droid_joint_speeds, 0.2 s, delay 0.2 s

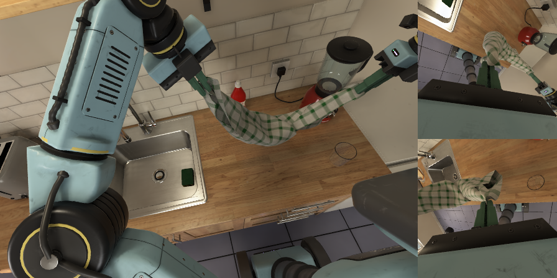R joints 107 47 -79 101 -69 86 -120, 451 -153 1363, 16 40 -90, 1 -91 -41, 3. L joints 135 43 -101 74 129 -103 57, 450 251 1487, 9 -30 -95, 30 -90 32, 3. Torso joints 460. Camera 145 257 1773, 53 1 -85, -18 -98 -13

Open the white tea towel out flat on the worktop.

[-0.23, 0.08, -0.17, 0.45, -0.60, -0.32, 0.31, 1.00, 0.07, -0.26, -0.04, -0.02, 0.01, 0.08, 0.74, 0.95, 0.000]
